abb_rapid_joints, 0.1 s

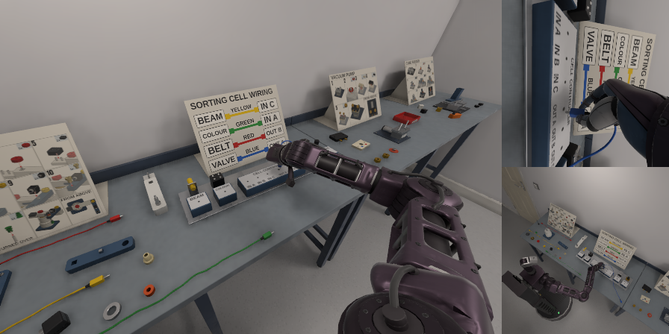R joints 50 73 -53 102 37 -51 -4, 556 -421 86, 34 -62 -71, 88 48 0, 1, tips 12 30 104, 16 50 105, 5 38 52, -8 36 47, -18 35 43. Torso joints 570. Base. Head -30 38. Camera 125 -47 503, 68 -40 -62, -51 -86 0
MoveAbsJ [50.2,73.0,-52.6,102.0,36.7,-51.2,-4.2], vmax, fine, tool0;
g_MoveTo 1.2;
Set_thumb [12.1,30.1,103.8];
Set_index [15.9,49.7,105.3];
Set_middle [5.0,38.0,52.3];
Set_ring [-8.1,36.0,47.2];
Set_little [-18.4,35.2,42.9];
Set_torso [569.7];
Set_base [0.0,0.0,0.0];
Set_head [-30.3,38.2];

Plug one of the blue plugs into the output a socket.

MoveAbsJ [48.4,74.0,-52.0,102.7,34.7,-48.4,-1.1], vmax, fine, tool0;
g_MoveTo 0.2;
Set_thumb [16.2,46.8,97.1];
Set_index [16.5,32.7,98.2];
Set_ring [-8.2,35.4,46.9];
Set_little [-18.1,35.2,42.9];
Set_base [-0.1,0.0,0.0];
